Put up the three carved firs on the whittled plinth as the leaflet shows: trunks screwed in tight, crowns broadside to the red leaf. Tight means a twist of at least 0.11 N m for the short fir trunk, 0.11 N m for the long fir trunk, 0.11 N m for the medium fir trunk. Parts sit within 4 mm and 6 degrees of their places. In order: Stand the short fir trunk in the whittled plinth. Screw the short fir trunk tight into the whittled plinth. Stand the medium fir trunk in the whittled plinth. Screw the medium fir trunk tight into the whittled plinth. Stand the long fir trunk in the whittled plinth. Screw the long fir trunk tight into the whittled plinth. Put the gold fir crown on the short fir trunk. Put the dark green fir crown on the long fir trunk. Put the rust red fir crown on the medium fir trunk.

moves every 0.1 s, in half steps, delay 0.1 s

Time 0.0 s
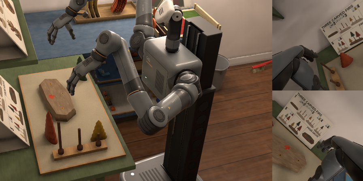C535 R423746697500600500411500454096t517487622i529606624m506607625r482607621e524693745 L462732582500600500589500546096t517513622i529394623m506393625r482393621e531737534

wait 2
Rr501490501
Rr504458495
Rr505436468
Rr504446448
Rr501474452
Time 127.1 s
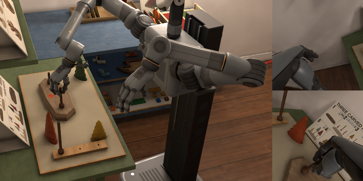C535 R428783634500600500422500438007t517534624i524557625m506557624r487540567e466697728 L511714536499600500572500569096t517513622i529394623m506393625r482393621e619689549

R500498502498520498500t500499500i500499500m500495500e498490490
R500498502500530498500m500495500
R502498500500544500500t501509498i500495498m500497498r500500499
R502500500500560500500t501516495i499491497m500495496r500500497
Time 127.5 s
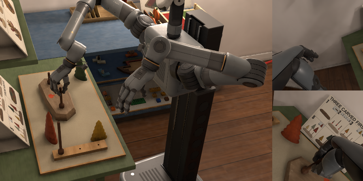C535 R428782634501600499410500457005t517534624i524556625m506554625r487540567e465695724 L511714536500600500572500569096t517513622i529394623m506393625r482393621e619688549

R500500500502578498500t502522493i499488496m500493495
R500500500502594498500t503520492i499488495m500492495r500500497e469490417
R498500500502602500500t503519493m500492496r500500497
R498500502502600500500r500500497
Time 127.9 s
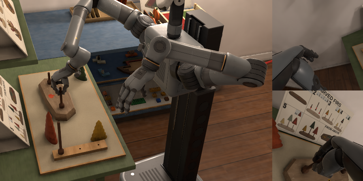C535 R428782634501600499403501523001t516536623i524555625m506554624r487540563e459693708 L511714535499600500572500569096t517513622i529394623m506393625r482393621e619689549

R498500502502600500500r500500497
R498500502502602498500r500500497
R500502504502602498500e486524433
R500502504502602498500t504520493r500501498
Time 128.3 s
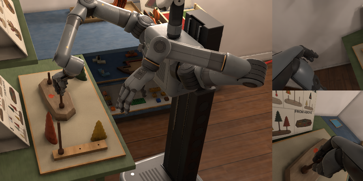C535 R428782634500600499446501584001t516536623i524555625m506553624r487540559e454698692 L511714535499600500572500569096t517513622i529394623m506393625r482393621e619689549

R500502504502602498500
R500502504500600498500
R500502504500600500500m500494497r500501498
R502502504500602500500
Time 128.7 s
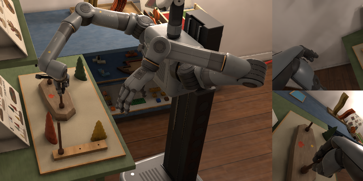C535 R428782634500600500520500598001t516536623i524555625m506553623r487541558e452706685 L511714535499600500572500569096t517513622i529394623m506393625r482393621e619689549

R502502504500602498500
R502502504498600498500
R502502502498600498500e495526530
R502502502500602498500
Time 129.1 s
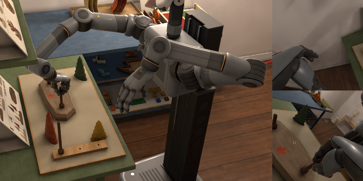C535 R428782634501600500582500557001t516536623i524555625m506553624r487542556e451713688 L511714535500600500572500569096t517513622i529394623m506393625r482393621e619689549

R502502502500602500500
R502502502500602500500
R502502502498600500500e509500580
R502502502498602500500
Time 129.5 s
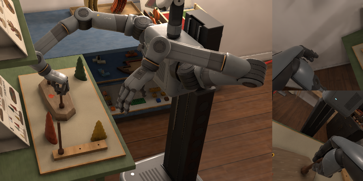C535 R428782634500600500599500483001t516536623i524555624m506553624r487542556e452715702 L511714536499600501572500569096t517513622i529394623m506393625r482393621e619689549

R502502500498602500500t505520492r500501500
R500500500498602500500
R500500500498604500500
R500500500498604500500e541472579
